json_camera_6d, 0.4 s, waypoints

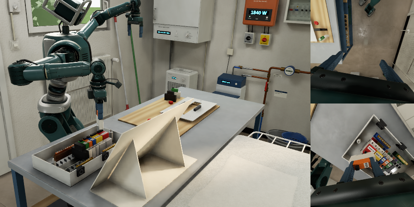R -243 46 1251, -4 94 34, 34 33 -88, 44. L -141 -476 1998, -3 94 33, -70 -26 67, 110. Base. Camera 624, 4 -94 -34
{"right": {"position": [-0.243, 0.046, 1.251], "rotation": [0.939, -0.086, 0.334, 0.343, 0.334, -0.878], "gripper": 0.044}, "left": {"position": [-0.141, -0.476, 1.998], "rotation": [-0.716, 0.210, -0.666, -0.698, -0.262, 0.667], "gripper": 0.110}, "base": [0.000, 0.000, 0.000]}

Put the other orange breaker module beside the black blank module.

{"right": {"position": [-0.290, 0.081, 1.149], "rotation": [0.696, -0.214, 0.685, 0.717, 0.261, -0.647], "gripper": 0.032}, "left": {"position": [-0.141, -0.476, 1.999], "rotation": [-0.715, 0.210, -0.666, -0.698, -0.263, 0.666], "gripper": 0.110}, "base": [0.000, 0.000, 0.000]}
